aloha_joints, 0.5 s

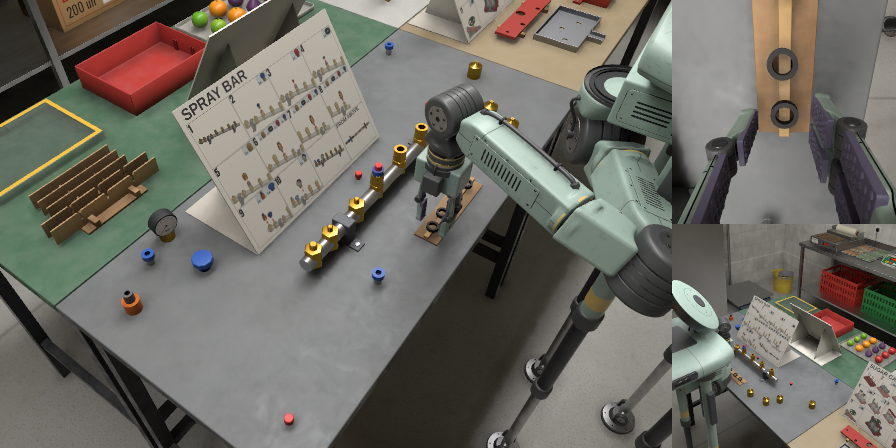R joints -119 98 71 137 -110 -97 -109, 426 236 44, 0 0 -100, -100 2 0, 42. Torso joints 615. Base. Camera 177 935 830, 37 -55 -75, -83 -56 0
[-2.083, 1.711, 1.239, 2.384, -1.915, -1.693, -1.897, 0.35, 0.615, 0.000, 0.000, 0.000]

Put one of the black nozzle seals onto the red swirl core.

[-2.085, 1.693, 1.274, 2.398, -1.879, -1.679, -1.899, 0.29, 0.615, 0.000, 0.000, 0.000]
